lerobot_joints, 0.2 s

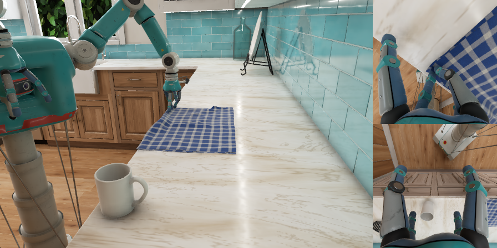R joints 106 28 -70 84 107 -97 -10, 418 0 233, 0 0 -100, 0 100 0, 126, tips 0 -73 123, 72 0 123, 0 72 123, -72 0 123. L joints 28 136 -95 116 -49 30 4, 82 642 18, 0 -1 -100, 71 70 -1, 0, tips 0 7 126, 88 0 115, 0 -4 127, -84 0 118. Torso joints 478. Camera 1141 -23 401, -77 53 -36, 58 81 -3
{"right_j1.pos": 106.1, "right_j2.pos": 27.6, "right_j3.pos": -69.6, "right_j4.pos": 83.7, "right_j5.pos": 106.9, "right_j6.pos": -97.2, "right_j7.pos": -10.0, "right_grip.pos": 100, "right_thumb_x.pos": 0.0, "right_thumb_y.pos": -72.5, "right_thumb_z.pos": 123.2, "right_index_x.pos": 72.4, "right_index_y.pos": 0.0, "right_index_z.pos": 123.3, "right_middle_x.pos": 0.0, "right_middle_y.pos": 72.4, "right_middle_z.pos": 123.3, "right_ring_x.pos": -72.4, "right_ring_y.pos": 0.0, "right_ring_z.pos": 123.3, "left_j1.pos": 27.6, "left_j2.pos": 135.6, "left_j3.pos": -95.3, "left_j4.pos": 115.7, "left_j5.pos": -48.9, "left_j6.pos": 29.7, "left_j7.pos": 4.4, "left_grip.pos": 0, "left_thumb_x.pos": 0.0, "left_thumb_y.pos": 7.2, "left_thumb_z.pos": 125.9, "left_index_x.pos": 87.9, "left_index_y.pos": 0.0, "left_index_z.pos": 115.2, "left_middle_x.pos": 0.0, "left_middle_y.pos": -4.1, "left_middle_z.pos": 127.1, "left_ring_x.pos": -83.6, "left_ring_y.pos": 0.0, "left_ring_z.pos": 118.4, "t1.pos": 478.3}

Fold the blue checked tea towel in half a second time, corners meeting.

{"right_j1.pos": 106.1, "right_j2.pos": 27.5, "right_j3.pos": -69.6, "right_j4.pos": 83.6, "right_j5.pos": 106.9, "right_j6.pos": -97.2, "right_j7.pos": -10.0, "right_grip.pos": 100, "right_thumb_x.pos": 0.0, "right_thumb_y.pos": -72.5, "right_thumb_z.pos": 123.2, "right_index_x.pos": 72.3, "right_index_y.pos": 0.0, "right_index_z.pos": 123.3, "right_middle_x.pos": 0.0, "right_middle_y.pos": 72.3, "right_middle_z.pos": 123.3, "right_ring_x.pos": -72.3, "right_ring_y.pos": 0.0, "right_ring_z.pos": 123.3, "left_j1.pos": 27.6, "left_j2.pos": 135.3, "left_j3.pos": -95.5, "left_j4.pos": 115.5, "left_j5.pos": -48.9, "left_j6.pos": 29.5, "left_j7.pos": 4.3, "left_grip.pos": 0, "left_thumb_x.pos": 0.0, "left_thumb_y.pos": -23.0, "left_thumb_z.pos": 103.8, "left_index_x.pos": 81.9, "left_index_y.pos": 0.0, "left_index_z.pos": 119.2, "left_middle_x.pos": 0.0, "left_middle_y.pos": 36.4, "left_middle_z.pos": 95.0, "left_ring_x.pos": -84.6, "left_ring_y.pos": 0.0, "left_ring_z.pos": 117.4, "t1.pos": 478.2}
